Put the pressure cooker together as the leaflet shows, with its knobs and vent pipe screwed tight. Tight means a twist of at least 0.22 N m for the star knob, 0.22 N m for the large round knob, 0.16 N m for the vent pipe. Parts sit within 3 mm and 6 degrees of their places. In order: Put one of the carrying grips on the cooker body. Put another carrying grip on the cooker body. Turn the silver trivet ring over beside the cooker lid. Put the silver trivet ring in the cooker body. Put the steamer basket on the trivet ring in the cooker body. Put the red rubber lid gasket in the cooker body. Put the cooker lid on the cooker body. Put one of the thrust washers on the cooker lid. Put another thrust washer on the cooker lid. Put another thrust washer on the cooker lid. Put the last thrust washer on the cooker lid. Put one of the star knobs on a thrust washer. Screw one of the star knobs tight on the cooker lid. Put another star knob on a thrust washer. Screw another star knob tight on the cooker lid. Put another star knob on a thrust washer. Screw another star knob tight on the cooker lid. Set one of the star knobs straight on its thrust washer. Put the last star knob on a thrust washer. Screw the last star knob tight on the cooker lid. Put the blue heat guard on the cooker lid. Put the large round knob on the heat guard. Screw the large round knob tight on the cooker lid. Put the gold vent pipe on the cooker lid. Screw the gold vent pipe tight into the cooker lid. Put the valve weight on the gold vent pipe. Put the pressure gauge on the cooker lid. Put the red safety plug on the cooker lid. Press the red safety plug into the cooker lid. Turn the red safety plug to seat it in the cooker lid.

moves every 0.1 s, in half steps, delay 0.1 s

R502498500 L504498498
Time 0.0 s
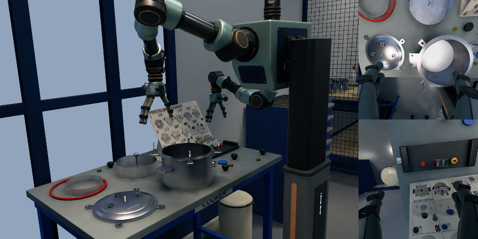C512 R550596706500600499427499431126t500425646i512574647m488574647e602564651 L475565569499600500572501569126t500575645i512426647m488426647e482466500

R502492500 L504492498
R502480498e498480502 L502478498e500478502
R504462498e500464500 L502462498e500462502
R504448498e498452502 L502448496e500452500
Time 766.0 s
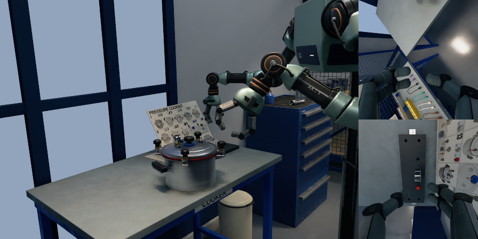C512 R545596684499600499425500566034t500474645i512525646m488525647e620534661 L534562480441581504581559494025t500522630i512480631m488480630e631551445

hold
hold
hold
hold
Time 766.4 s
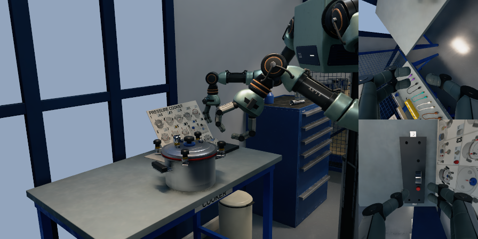C512 R544595681499600499425499566034t500474645i512525646m488525647e620534661 L534562478442581504581558495025t500522630i512480631m488480630e631551445

hold
hold
hold
hold
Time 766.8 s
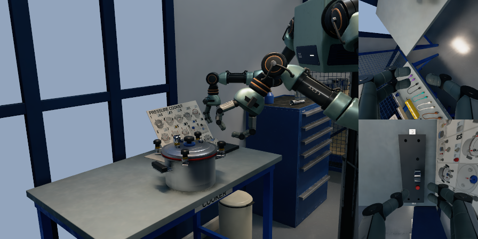C512 R544596683499600499425500566034t500474645i512525646m488525647e620534662 L534562480442581504581559494025t500522630i512480631m488480630e631552446

hold
R504516498t500498500i500502500m500502500
R504536498
R505552492m500501500
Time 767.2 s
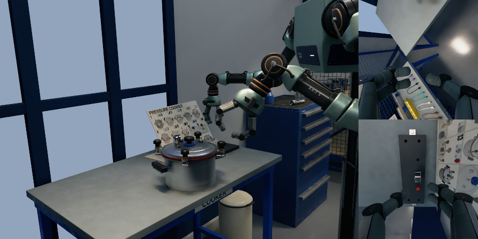C512 R544598683499600499425500566036t500473645i512526647m488526647e620534661 L534562479442581504581559495025t500522630i512480631m488480630e631552446

R505556490
R505550492
R503534494
R502516498
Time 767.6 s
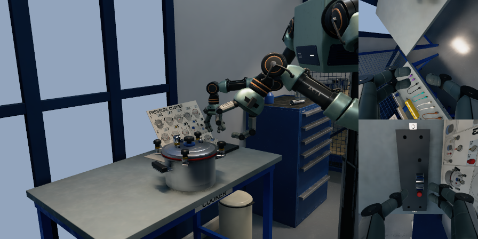C512 R545609681499600499425500566038t500472645i512527647m488527647e619539656 L534562479442581504581559495025t500522630i512480631m488480630e631552446

hold
hold
hold
R500514502502502500500
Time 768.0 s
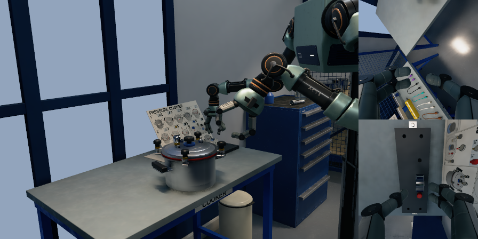C512 R545611681499600499425500566038t500472645i512527647m488527647e618539655 L534562479442581504581559495025t500522630i512480631m488480630e631552446

R497534506502506500500
R498550504500508502500
R502552504500508502500
R504542502
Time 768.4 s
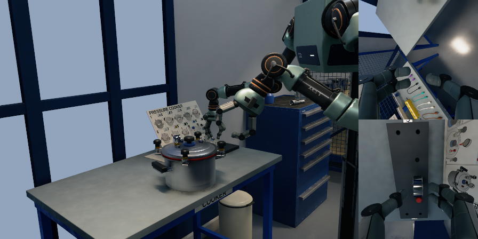C512 R544619682498600499428499569038t500472645i512527647m488527647e615541653 L534562479442581504581559495025t500522630i512480631m488480630e631552446

R504530500
R502514498
hold
hold
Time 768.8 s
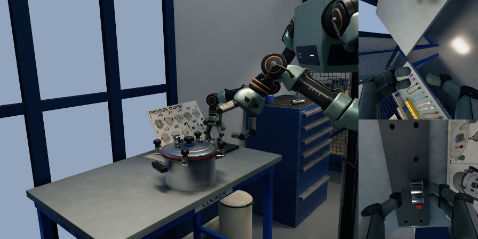C512 R545625683498600499429499570038t500472645i512527647m488527647e613542650 L534562479442581504581559495025t500522630i512480631m488480630e631552446

hold
Rt500504500i500496500m500495500
Rt500512500i500488500m500488500
Rt500512500i500488500m500488500
Rt500512500i500488500m500488500
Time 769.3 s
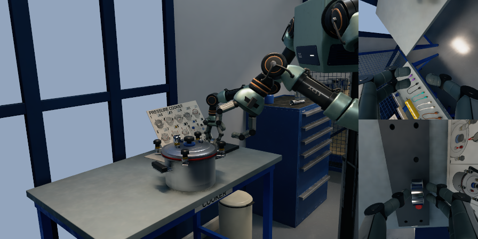C512 R544625683498600500429499570024t500479646i512521647m488520647e613542650 L534562479442581504581559495025t500522630i512480631m488480630e631552446

Rt500504499i500497499m500496499
Rt500511495i500493497m500491496
Rt500519490i500487494m500485493
Rt500522489i500484493m500483492
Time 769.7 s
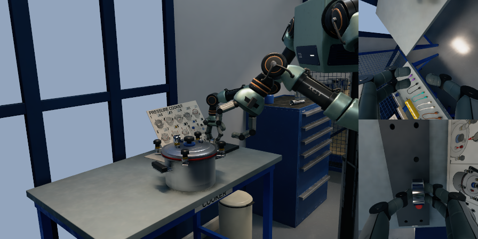C512 R545625683498600500429499570015t500484645i512516646m488516647e613542650 L534562479442581504581559495025t500522630i512480631m488480630e631552446

R502496498t500522489i500482493m500481492
R502484498
R502470498
R501450494
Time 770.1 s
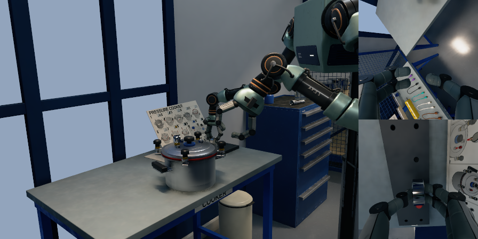C512 R544623683498600500428499570014t500484645i512516646m488515647e613542651 L534562479442581504581559495025t500522630i512480631m488480630e631552446

R499436490
R490420475500502500500
R482412454
R474416433500504498500
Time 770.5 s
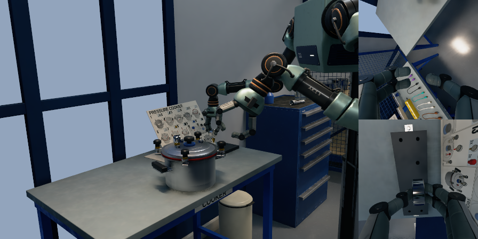C512 R543609679498600500429498570014t500484645i512516646m488515647e617540654 L534562479442581504581559494025t500522630i512480631m488480630e631552446

R467426419500506498500
R462444412500508500500
R460454412500508500500
R458456410498508500500
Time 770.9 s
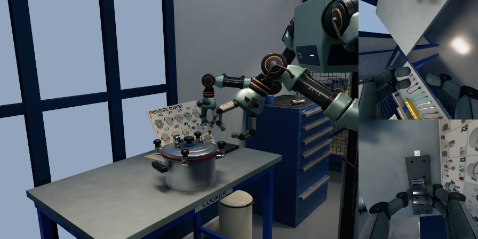C512 R535595662498600501432498574014t500484645i512516646m488515647e614542651 L534562479442581504581559495025t500522630i512480631m488480630e631552446

R454454406498508500500
R456456404500508500500
R459458402500508500500
R459456400500510504500
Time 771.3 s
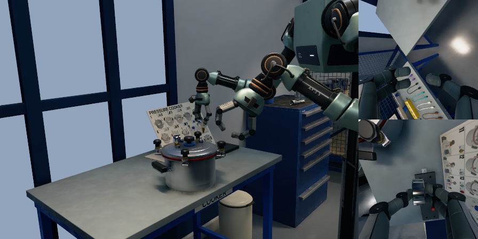C512 R526587643498600500437499577014t500484645i512516646m488515646e604547637 L534562479442581504581559495025t500522630i512480631m488480630e631552446

R461458402499510510500
R462460404505508514500
R463460402509508517500
R463460402507508517500
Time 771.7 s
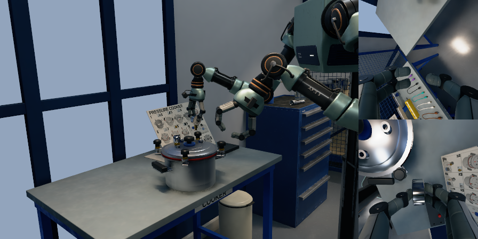C512 R517578622491600502442493581014t500484645i512516646m488515647e595550619 L534562479442581504581559495025t500522630i512480631m488480630e631552446

R462462404505506512500
R462464408501506506500
R462468410500506502500
R466492427497504494500
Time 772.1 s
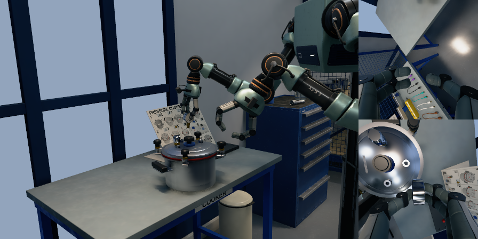C512 R508571602484599506447487584014t500484645i512516646m488515647e589548598 L534562479442581504581559495025t500522630i512480631m488480630e631552446

R477516446493502485500
R487528471492502481500
R495526493492500481500
R500516504
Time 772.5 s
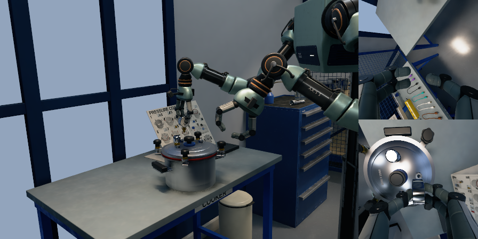C512 R503574592495600502448496585014t500484645i512516646m488515647e581541590 L534562478442581504581559495025t500522630i512480631m488480630e631552446

hold
R506498501498500500500
hold
hold
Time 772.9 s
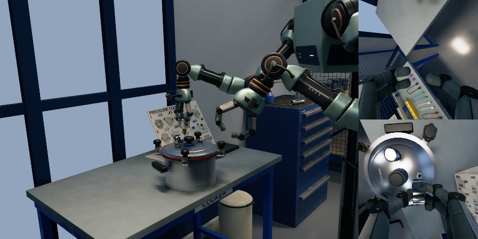C512 R504576592498600500447499585014t500484645i512516646m488515647e579540592 L534562479442581504581559495025t500522630i512480631m488480630e631552446

R490506501502500502500
R480516500504500502500
R482520498504500502500
R490518499
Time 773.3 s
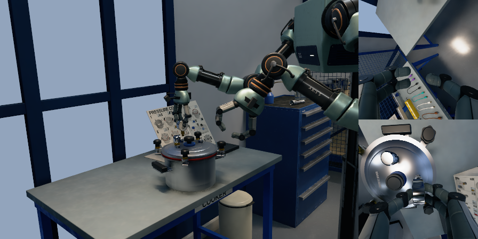C512 R501578592498600502448497585014t500484645i512516646m488515647e578539592 L534562479442581504581559495025t500522630i512480631m488480630e631552446

R498514500
R504508500
R504506500
R502506500
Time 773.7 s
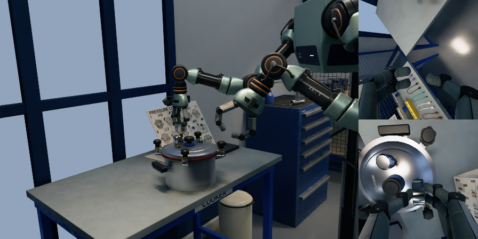C512 R500581591497600502448497585014t500484645i512516646m488515646e578538592 L534562479442581504581559495025t500522630i512480631m488480630e631552446

R502506502
hold
Rt500519491
R504498500
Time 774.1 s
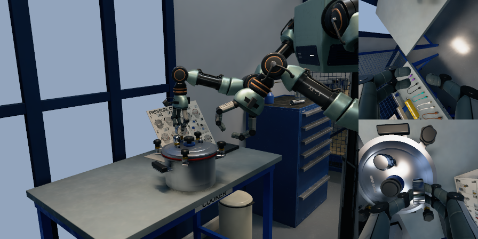C512 R500583592497600502448496585008t500488643i512513646m488513646e578539592 L534562479442581504581559495025t500522630i512480631m488480630e631552446

hold
hold
hold
hold
R502504500
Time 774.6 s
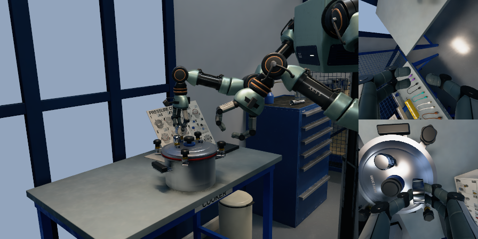C512 R500582591497600502448496585010t500487644i512514646m488514646e578539592 L534562479442581504581559495025t500522630i512480631m488480630e631552446

R502508500
R502512500
R500514500
R500516500
